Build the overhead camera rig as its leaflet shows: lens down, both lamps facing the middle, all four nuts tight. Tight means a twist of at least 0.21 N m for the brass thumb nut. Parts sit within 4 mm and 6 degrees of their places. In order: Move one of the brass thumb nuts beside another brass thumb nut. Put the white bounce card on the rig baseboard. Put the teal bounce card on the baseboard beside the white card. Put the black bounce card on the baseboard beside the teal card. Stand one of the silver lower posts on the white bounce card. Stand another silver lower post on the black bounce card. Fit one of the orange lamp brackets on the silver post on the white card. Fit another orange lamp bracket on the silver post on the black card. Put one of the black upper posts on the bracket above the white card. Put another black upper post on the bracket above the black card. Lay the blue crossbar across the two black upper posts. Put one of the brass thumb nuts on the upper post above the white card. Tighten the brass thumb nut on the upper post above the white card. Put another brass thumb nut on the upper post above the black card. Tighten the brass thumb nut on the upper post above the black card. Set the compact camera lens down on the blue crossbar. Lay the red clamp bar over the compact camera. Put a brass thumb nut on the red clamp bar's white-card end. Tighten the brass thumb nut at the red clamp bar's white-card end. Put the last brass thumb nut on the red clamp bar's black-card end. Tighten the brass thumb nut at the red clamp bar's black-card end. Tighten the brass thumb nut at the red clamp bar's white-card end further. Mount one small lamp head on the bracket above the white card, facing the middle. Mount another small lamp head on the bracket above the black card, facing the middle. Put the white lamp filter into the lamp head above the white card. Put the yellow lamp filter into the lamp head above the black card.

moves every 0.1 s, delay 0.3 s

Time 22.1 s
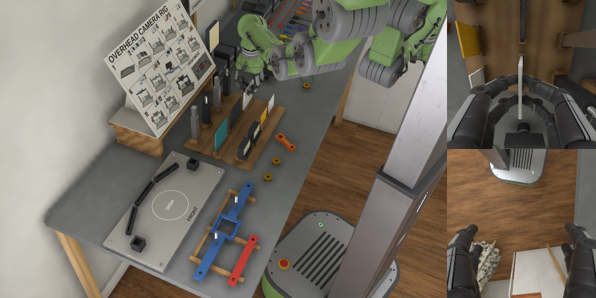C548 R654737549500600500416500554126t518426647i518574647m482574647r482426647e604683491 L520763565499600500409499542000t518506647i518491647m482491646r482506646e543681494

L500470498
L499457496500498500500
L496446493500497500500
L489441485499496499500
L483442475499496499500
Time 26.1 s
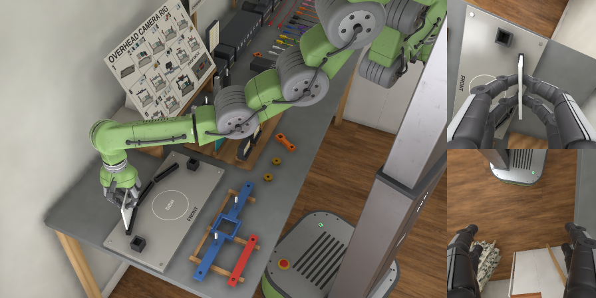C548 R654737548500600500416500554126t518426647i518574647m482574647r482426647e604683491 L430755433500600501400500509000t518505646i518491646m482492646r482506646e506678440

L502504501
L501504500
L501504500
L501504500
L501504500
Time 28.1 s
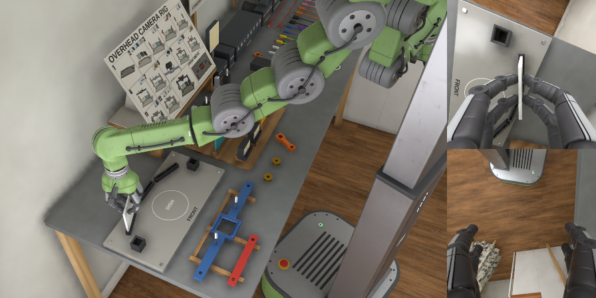C548 R654737549500600500416500554126t518426647i518574647m482574647r482426647e604683491 L431762433501600500401501510004t518508647i518489647m482489647r482509646e503677440

L502478500t500512500m500490500r500512500
L504474502500501500500i500494500r500508500
L511472511500502500500
L519473523500504500500
L530483536500505500500
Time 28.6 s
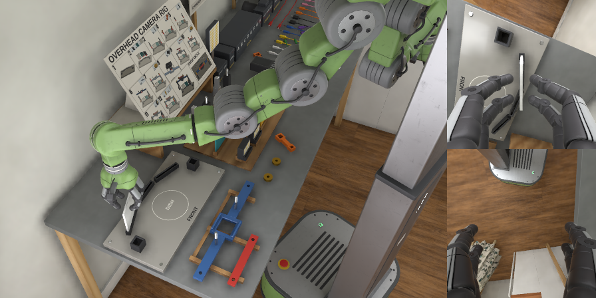C548 R654737548500600500416500554126t518426647i518574647m482574647r482426647e604683492 L431755433501600500401501510026t518521647i518479647m482480647r482520646e505678440

L538494545500506500500
L543502549500506499500
L544504549500506499500
L543505549500506499500
L543505549500506499500
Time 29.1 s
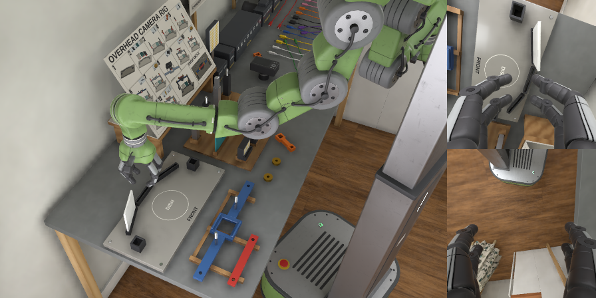C548 R654737548500600500416500554126t518426647i518574647m482574647r482426647e604683491 L444747449499600500402499518029t518522647i518478647m482478647r482522646e519683445

L543505550501506499500
L543505551501506500500
L542505551501505500500
L541505551501505499500
R501500500 L541505550501506499500
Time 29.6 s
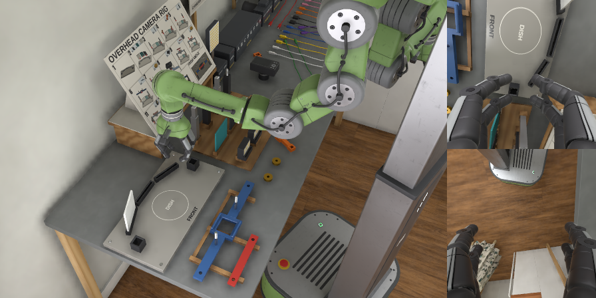C548 R654737549500600500416500554126t518426647i518574647m482574647r482426647e604683491 L465749475500600500404500529029t518522647i518478647m482478647r482522646e537689451

L542505548501506499500
L540505544501506500500
L536504540501505500500
L527504530
L517503519501501499500
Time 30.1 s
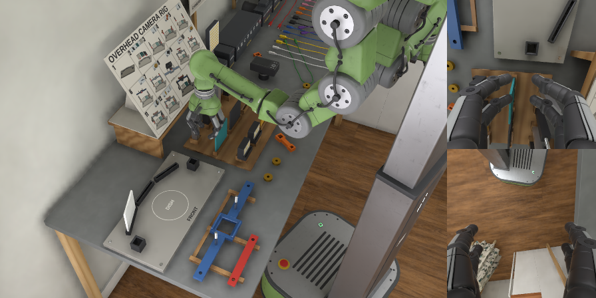C548 R654737549500600500416500554126t518426647i518574647m482574647r482426647e604683491 L486751501500600500407500538029t518522647i518478647m482478647r482522646e546692454

L508501509501501499500
hold
hold
hold
L501507499
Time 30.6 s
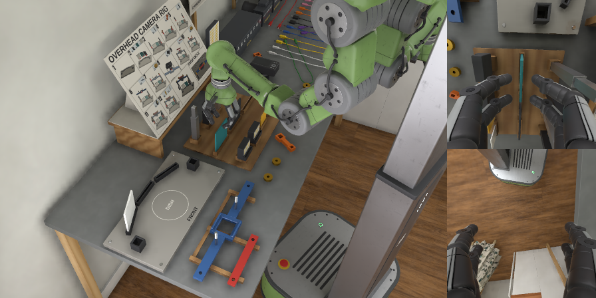C548 R654737549500600500416500554126t518426647i518574647m482574647r482426647e604683491 L496753513500600500409500542029t518522647i518478647m482478647r482522646e548692456

L502514500
L502518500
L500518500t500496500i500503500m500503500r500498500
L500516499t500494500i500505500m500505500r500496500
L500513499t500494500i500505500m500505500r500496500
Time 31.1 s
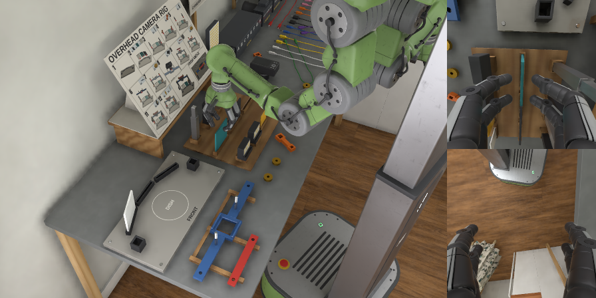C548 R654737549500600500416500554126t518426647i518574647m482574647r482426647e604683491 L496758513500600500409500542029t518522647i518478647m482478647r482522646e548693456

Lt500494500i500505500m500505500r500496500
Lt500494500i500505500m500505500r500496500
Lt500494500i500505500m500505500r500496500
L501500499t500494500i500505500m500506500r500496500
Lt500494500i500505500m500506500r500495500
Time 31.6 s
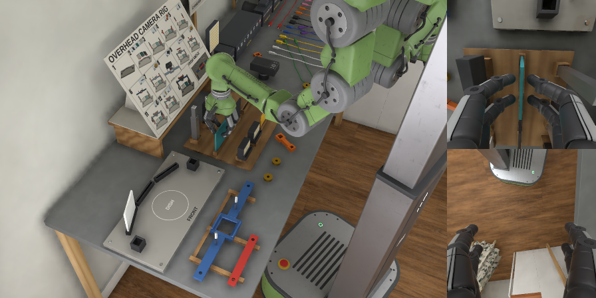C548 R654737549500600500416500554126t518426647i518574647m482574647r482426647e604683491 L496763513500600500409500542013t518513647i518485647m482484647r482516646e548694456

Lt500495500i500505500m500506500r500495500
Lt500499499i500503499m500501499r500495500
Li500500499r500495500
Lm500500499r500495500
Lt500494498i500507498m500507498r500495498
